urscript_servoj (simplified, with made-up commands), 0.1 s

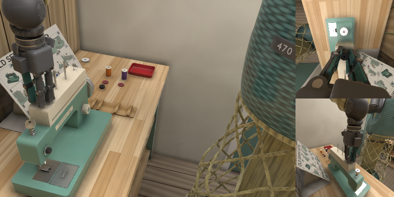R joints 120 61 37 120 89 61 -159, 599 -356 275, 0 0 -100, 53 -85 0, 22. Torso joints 847. Base. Camera 634 266 694, -41 -70 -58, -89 45 9
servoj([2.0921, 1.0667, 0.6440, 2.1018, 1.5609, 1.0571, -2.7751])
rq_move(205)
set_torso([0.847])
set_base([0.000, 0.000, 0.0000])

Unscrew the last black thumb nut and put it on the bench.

servoj([2.1013, 1.0707, 0.6444, 2.1042, 1.5667, 1.0644, -2.7775])
rq_move(227)
